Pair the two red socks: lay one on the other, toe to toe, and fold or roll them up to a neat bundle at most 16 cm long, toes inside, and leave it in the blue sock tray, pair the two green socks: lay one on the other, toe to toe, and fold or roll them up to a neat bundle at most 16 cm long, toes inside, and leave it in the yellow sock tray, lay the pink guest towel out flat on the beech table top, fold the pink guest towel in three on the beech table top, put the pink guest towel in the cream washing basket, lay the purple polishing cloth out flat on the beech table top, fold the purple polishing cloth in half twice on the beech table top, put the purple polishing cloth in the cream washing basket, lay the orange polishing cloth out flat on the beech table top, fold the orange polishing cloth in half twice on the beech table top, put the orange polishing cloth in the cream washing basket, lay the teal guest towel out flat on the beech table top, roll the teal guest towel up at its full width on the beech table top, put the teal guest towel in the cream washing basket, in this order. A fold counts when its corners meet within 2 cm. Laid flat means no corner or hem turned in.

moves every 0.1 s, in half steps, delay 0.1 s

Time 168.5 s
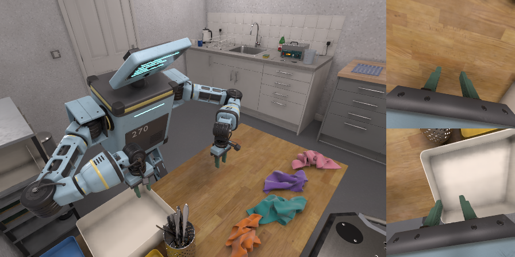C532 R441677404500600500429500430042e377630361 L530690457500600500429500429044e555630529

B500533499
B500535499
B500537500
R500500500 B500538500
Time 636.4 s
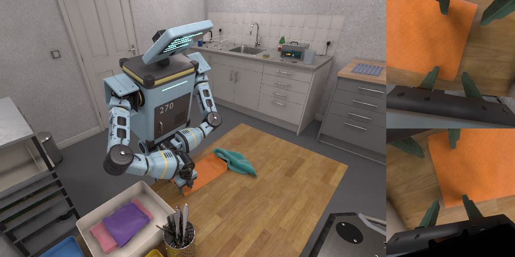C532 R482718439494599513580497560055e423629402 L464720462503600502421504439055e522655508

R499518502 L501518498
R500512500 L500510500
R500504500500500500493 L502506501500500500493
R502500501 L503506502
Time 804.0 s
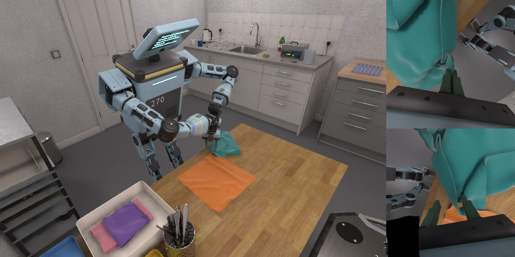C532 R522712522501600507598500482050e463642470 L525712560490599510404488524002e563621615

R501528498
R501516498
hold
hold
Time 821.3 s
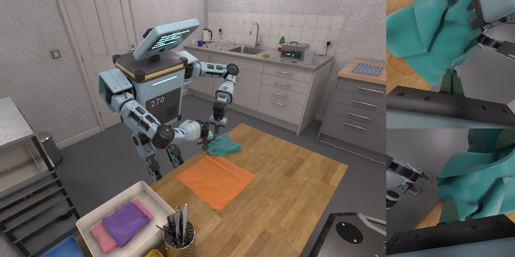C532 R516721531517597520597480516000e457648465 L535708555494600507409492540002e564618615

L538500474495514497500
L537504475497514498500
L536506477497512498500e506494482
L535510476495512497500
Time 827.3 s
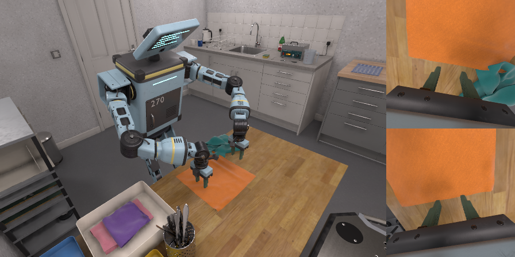C532 R503705437499600501567501426047e429631429 L558705488499600501433499574046e560622559

hold
R500502500
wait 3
B504501500
B516503500
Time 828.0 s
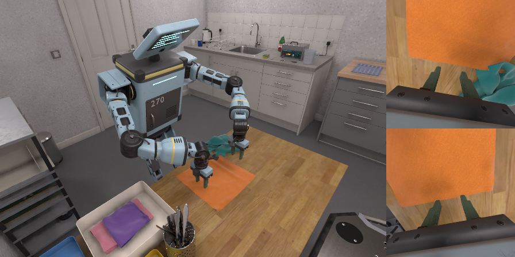C532 R503705437499600501567501426047e429631429 L558705488499600501433499574046e560622559

B531505499
B540506499
B539506499
B528505499
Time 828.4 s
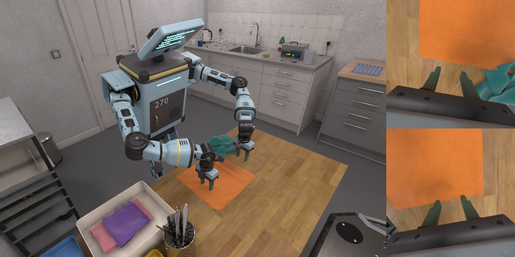C532 R512705431500600501567501426047e438631423 L567705481499600501433499574046e569622552

hold
hold
hold
hold
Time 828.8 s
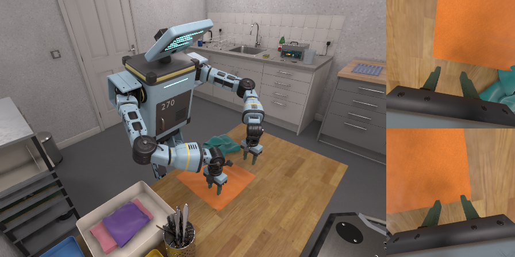C532 R518705426499600501567501426047e444631419 L573705477499600501433498574046e576622548

R504502498500502500500
hold
hold
hold
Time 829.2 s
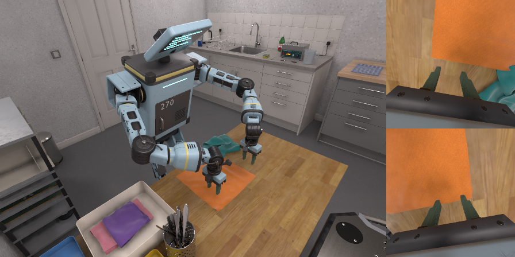C532 R518705427499600501567501425047e444631419 L573705477499600501433499574046e575622548

hold
R501502498
R502502497 L502502497
R505506487 L504508486
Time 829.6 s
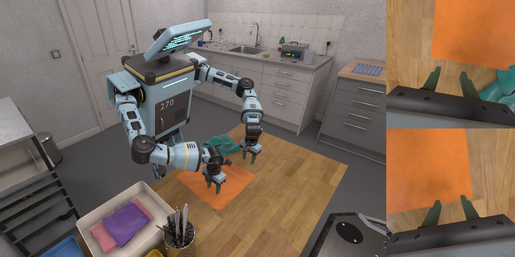C532 R517705427500600501567501425047e444631419 L573705477499600501433499574046e575622548

R511510476 L506514473
R513514470 L506516469
R513516470 L508516470
R512518475 L508520474
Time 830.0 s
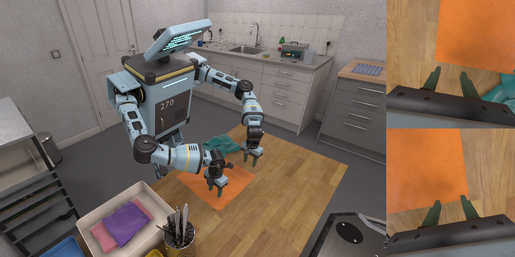C532 R519706423500600501567501425047e446632420 L574707473499600501433499574046e572624543

R511520476 L507522476
R510522478500498500500 L508524479
R509526480 L508526479
R507530483 L507528483
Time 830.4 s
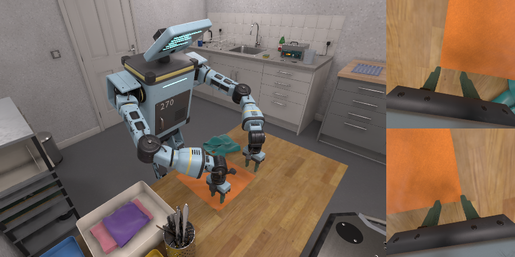C532 R522711417499600501567501426047e449633423 L576712467499600501433498574046e568627537

R506532485 L505530487498498499500
R503532488 L505532491
R502532492 L504530493
R501526494 L500524496
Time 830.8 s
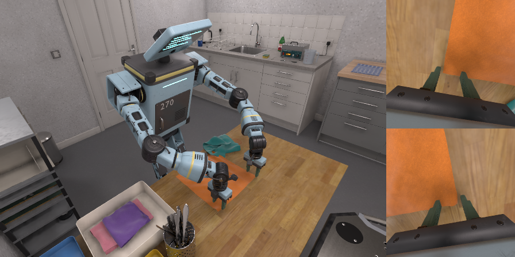C532 R523718414499600501567501426047e453636427 L577719464499600501432499573046e563632533

R501518498 L501518498501500498500
R501510498 L501512498
R500508500498500499493 L500508500500500500493
R498504503 L496504502
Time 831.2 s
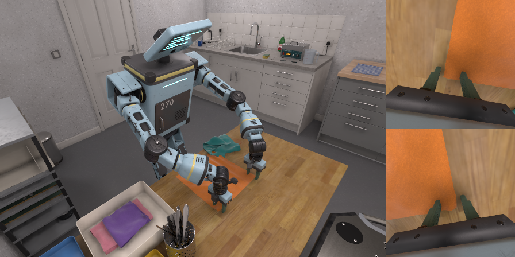C532 R523722413499600501567501426047e454638429 L577723464499600501432499574046e559634530

R494502506500500500492 L494502506500500500492
R493502508 L496502507
R494502506500500500490 L496502507500500500490
R494502506500500500490 L495502509500500500490
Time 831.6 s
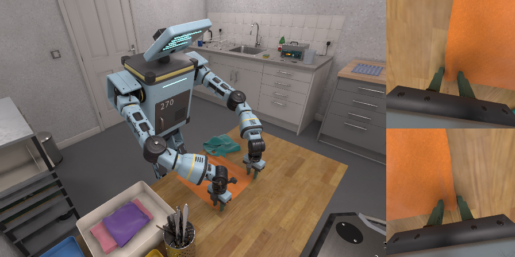C532 R523722414500600501567501426033e453639428 L576723464499600501432499574033e560634532

R493502505500500500493 L496502507500500500493
R492502507 L494504506
R493502505500500500494 L494504506500500500493
R494502506 L493502508
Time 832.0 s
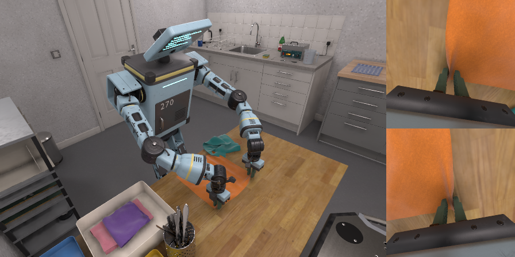C532 R521722416500600501567501426016e451639427 L575723466499600501432499574016e562634533

R494502506500500500496 L496502507500500500497
R493502508 L496502507
R494502506500500500505 L495502504500500500505
L498502503
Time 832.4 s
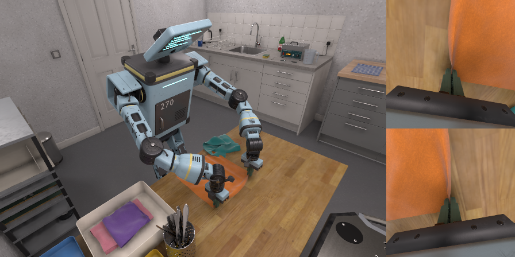C532 R520722417500600501567501426002e449639426 L574723467499600501432499574002e563634535

R499502502500500500497 Le501494498
hold
L500502500500500500495
hold
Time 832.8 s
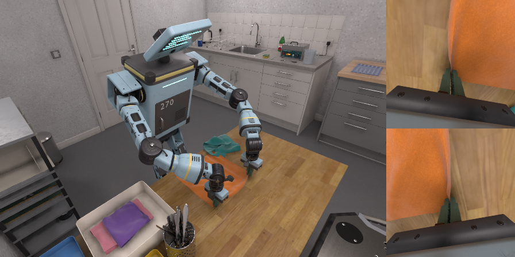C532 R520722417500600500567500426002e449639426 L574723467500600501432499574004e564633535

hold
hold
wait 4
R491488508504500505500 L490488510503500502500
R483474518508500507500e488484484 L479474520506500506500
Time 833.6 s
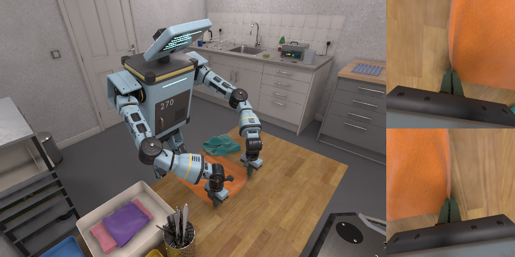C532 R519722418499600501567501426002e449639426 L573723468499600501432499574002e564633535

R481464521 L475464523504500505500
R479464525 L473464523
R476464525 L473462523
R475462527 L472460525
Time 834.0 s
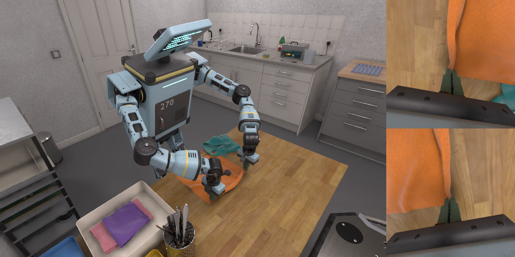C532 R515716422497600503567504426002e445636422 L569716472497600503432496574002e569629540

R476460530 L471462527
R475456532 L471460530
R472454532 L471458530e520470525
R469454533 L471454530
